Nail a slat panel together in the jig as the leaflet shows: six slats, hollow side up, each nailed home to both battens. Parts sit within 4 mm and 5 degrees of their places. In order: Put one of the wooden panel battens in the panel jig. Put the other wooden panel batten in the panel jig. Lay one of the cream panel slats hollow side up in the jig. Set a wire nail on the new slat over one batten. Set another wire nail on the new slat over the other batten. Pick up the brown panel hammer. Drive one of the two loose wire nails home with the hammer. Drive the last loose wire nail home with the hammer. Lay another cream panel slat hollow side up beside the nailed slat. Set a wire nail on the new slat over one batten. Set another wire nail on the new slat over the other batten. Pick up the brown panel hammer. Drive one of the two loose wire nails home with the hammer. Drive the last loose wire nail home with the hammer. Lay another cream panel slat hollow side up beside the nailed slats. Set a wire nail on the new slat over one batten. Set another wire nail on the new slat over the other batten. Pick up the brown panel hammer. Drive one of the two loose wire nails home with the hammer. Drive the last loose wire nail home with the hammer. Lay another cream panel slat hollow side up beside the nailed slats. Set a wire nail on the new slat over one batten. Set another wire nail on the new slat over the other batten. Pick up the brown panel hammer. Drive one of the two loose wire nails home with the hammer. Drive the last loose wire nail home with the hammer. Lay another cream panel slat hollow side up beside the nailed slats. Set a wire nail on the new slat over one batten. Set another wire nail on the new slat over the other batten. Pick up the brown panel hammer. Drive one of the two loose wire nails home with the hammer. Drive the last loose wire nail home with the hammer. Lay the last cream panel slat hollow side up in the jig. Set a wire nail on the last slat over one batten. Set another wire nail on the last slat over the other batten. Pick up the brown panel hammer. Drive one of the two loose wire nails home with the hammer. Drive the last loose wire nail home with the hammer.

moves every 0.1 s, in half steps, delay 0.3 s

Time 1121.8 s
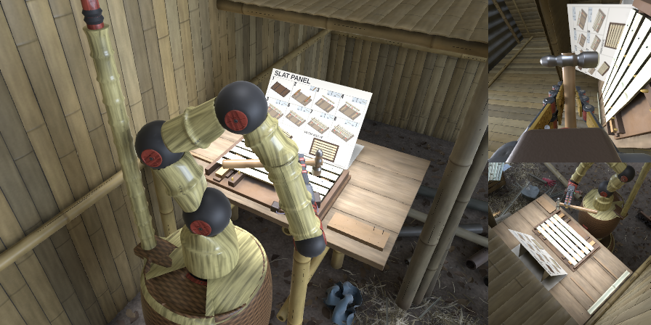C538 R539686488497484599502599516022e497602428

R498518509497500500500
R501630523470502500500
R502708528450502499500
R500550506487500499500
R497358479528500498500
R495452490503500500500
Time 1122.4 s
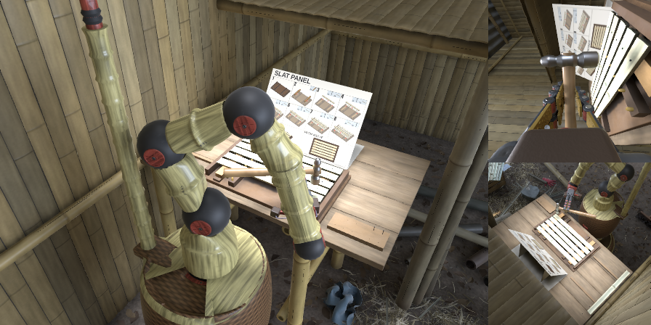C538 R539704492497497600503600503022e502606428

R490630515469500499500
R499542507497500503500e517530502
R502360480531500501500
R495450490501500499500
R490628515469500496500
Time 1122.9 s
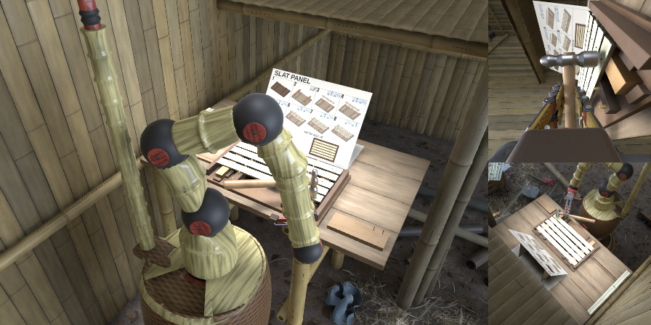C538 R538710492497503600503600497022e507609428

R499540507499500501500
R503338479537500501500
R495316472534500498500
R486414485520498496500
hold
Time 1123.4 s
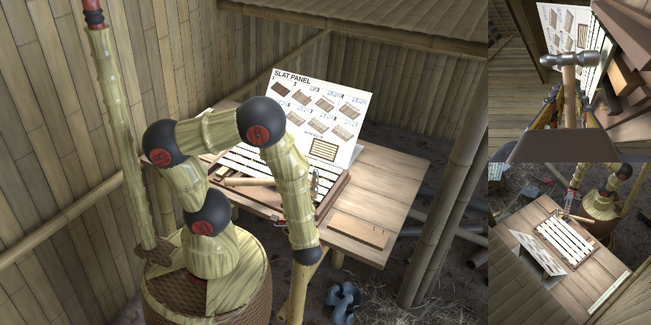C538 R539703492498496600501600504022e507611428

hold
hold
hold
hold
hold
